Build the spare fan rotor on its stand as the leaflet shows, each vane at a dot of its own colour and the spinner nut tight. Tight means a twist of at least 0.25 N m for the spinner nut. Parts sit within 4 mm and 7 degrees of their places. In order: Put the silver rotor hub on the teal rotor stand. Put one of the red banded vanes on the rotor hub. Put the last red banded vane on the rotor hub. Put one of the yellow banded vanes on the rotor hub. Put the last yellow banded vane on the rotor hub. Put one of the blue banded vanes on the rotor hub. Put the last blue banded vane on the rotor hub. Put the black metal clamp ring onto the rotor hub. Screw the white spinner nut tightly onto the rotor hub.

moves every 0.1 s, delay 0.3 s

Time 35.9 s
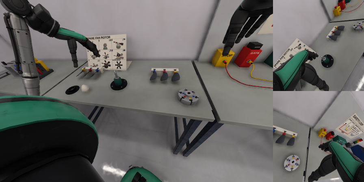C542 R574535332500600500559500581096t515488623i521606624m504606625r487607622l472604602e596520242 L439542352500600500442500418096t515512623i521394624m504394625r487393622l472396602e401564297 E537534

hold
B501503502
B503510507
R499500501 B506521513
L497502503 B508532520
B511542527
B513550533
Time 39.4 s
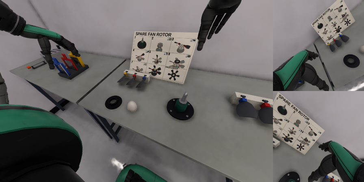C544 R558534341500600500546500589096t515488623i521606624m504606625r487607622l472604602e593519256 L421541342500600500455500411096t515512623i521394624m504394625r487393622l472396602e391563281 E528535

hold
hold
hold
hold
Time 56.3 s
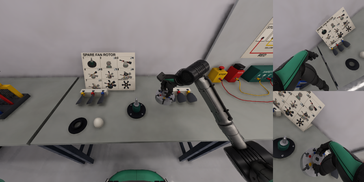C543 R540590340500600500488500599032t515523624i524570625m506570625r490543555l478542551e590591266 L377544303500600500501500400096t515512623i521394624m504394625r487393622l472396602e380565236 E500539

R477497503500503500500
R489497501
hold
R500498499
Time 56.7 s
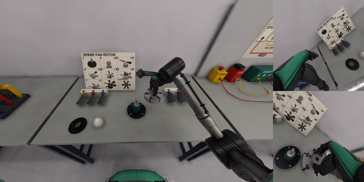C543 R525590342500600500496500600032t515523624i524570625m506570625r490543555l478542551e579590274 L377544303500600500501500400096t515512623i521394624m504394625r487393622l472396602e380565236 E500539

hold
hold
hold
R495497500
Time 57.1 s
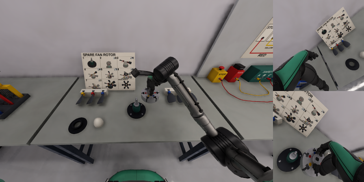C543 R521590342500600500498500600032t515523624i524570625m506570625r490543555l478542551e576590275 L377544303500600500501500400096t515512623i521394624m504394625r487393622l472396602e380565236 E500539

R490498499
R483498499
R479499499501501500500
R476499499501501501500
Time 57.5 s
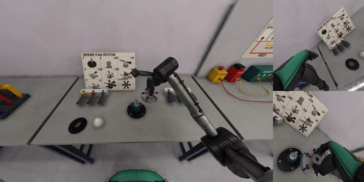C543 R521590342500600500497500600032t515523624i524569625m506570625r490543555l478542551e576590275 L377544303500600500501500400096t515512623i521394624m504394625r487393622l472396602e380565236 E500539

R477500499e489496507
R477499499e494491511
R478498499e497488512
R481499499500501501500e497490510
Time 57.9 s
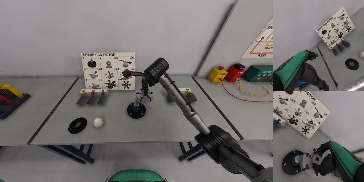C543 R513590342499600500498500600032t515523624i524569625m506570625r490543555l478542551e570590277 L377544303500600500501500400096t515512623i521394624m504394625r487393622l472396602e380565236 E500539

R486498499e497492508
R492498499e499496504
hold
hold
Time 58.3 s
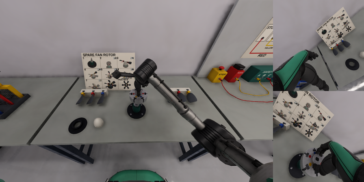C543 R504591342499600500499500600032t515523624i524569625m506570625r490543555l478542551e568586282 L377544303500600500501500400096t515512623i521394624m504394625r487393622l472396602e380566236 E500539

hold
hold
hold
R500498500
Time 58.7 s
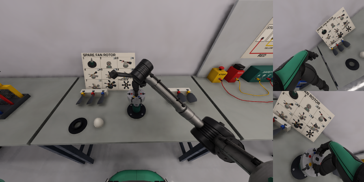C543 R502591342498600500499500600032t515523624i524569625m506570625r490543555l478542551e568585283 L377544303500600500501500400096t515512623i521394624m504394625r487393622l472396602e381566236 E500539

R501499500
R501501499
R501502499
R500503499
R500503499
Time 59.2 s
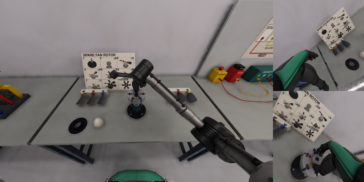C543 R502592342498600500499500600032t515523624i524569625m506570625r490543555l478542551e568585283 L377544303500600500501500400096t515512623i521394624m504394625r487393622l472396602e381566236 E500539

R500504499
R500503499
R500503500
R500503500
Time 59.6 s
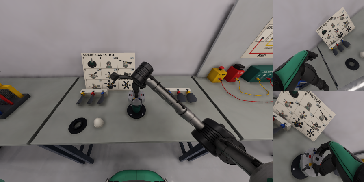C543 R502594342498600500499500600032t515523624i524569625m506570625r490543555l478542551e568586282 L377544303500600500501500400096t515512623i521394624m504394625r487393622l472396602e381566236 E500539

R500504499
R500504499
R500503499
R501503500
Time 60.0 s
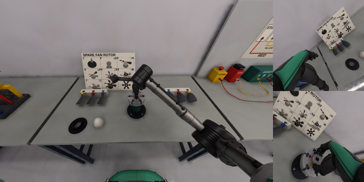C543 R502596342498600500499500600032t515523624i524569625m506570625r490543555l478542551e569587281 L377544303500600500501500400096t515512623i521394624m504394625r487393622l472396602e381566236 E500539

R501503499
R500503499
R500503499
R500504500t505535487m499483494
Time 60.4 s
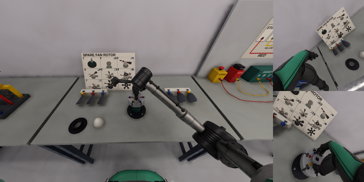C543 R502599342498600500499500600032t515523624i524569625m506570625r490543555l478542551e569588280 L377544303500600500501500400096t515512623i521394624m504394625r487393622l472396602e381566236 E500539

R500504500
R500503499
R500503499
R500504499
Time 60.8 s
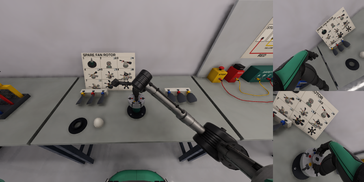C543 R502601342498600500499500600032t516523624i524570625m506570625r490543555l478542551e570589279 L377544303500600500501500400096t515512623i521394624m504394625r487393622l472396602e381566236 E500539

R500504499
R500504499
R500504499
R500504499t503535487
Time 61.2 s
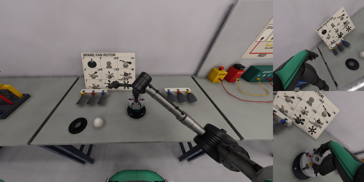C543 R502604342498600500499500600032t516523624i524570626m505569625r490543555l478542551e570590278 L377544303500600500501500400096t515512623i521394624m504394625r487393622l472396602e381566236 E500539

R500503499
R500503499
R500503499
R500502499
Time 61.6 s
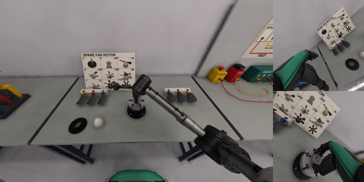C543 R502606342498600500499500600032t516523624i524570626m505570625r490543555l478542551e570590277 L377544303500600500501500400096t515512623i521394624m504394625r487393622l472396602e381566236 E500539

R500497499
hold
Rt502534487
hold
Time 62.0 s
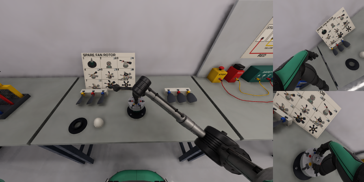C543 R502607342498600501499499600032t516523624i524570626m505570625r490543555l478542551e571591276 L377544303500600500501500400096t515512623i521394624m504394625r487393622l472396602e381566237 E500539

hold
hold
R500498499
R500499499
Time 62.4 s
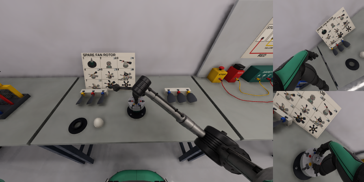C543 R502607342498600500499500600032t516523624i524570626m505570625r490543555l478542551e570591276 L377544303500600500501500400096t515512623i521394624m504394625r487393622l472396602e381566236 E500539

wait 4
R500501500t501518495i499490497m501491497
Rt500501500i500499500m500499500
R500501499t500499500i500501500m500501500
Rt500499500i500502500m500502500
Rt500499500i500502500m500502500
Rt500498500i500502500m500502500
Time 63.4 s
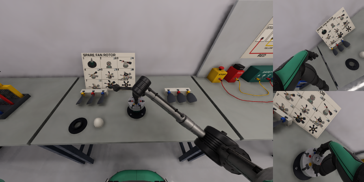C543 R502607342498600501499499600034t516521624i524571626m505571626r490543555l478542551e570591277 L377544303500600500501500400096t515512623i521394624m504394625r487393622l472396602e380566237 E500539

Rt500492500i499508500m500508500r500498504l500499503
Rt500489500i499512500m501513500
Ri500509500m501509500r500498507l501498506
Rt500496500r500500504l501499504
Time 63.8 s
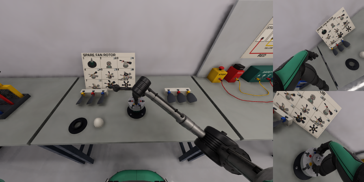C543 R501608342498600500499500600038t516520624i524573626m505573626r490543555l478542551e570591276 L377544303500600500501500400096t515512623i521394624m504394625r487393622l472396602e381566237 E500539

Rr500500504
Rl500500502
Rr500500502
Rr500500502l500500502
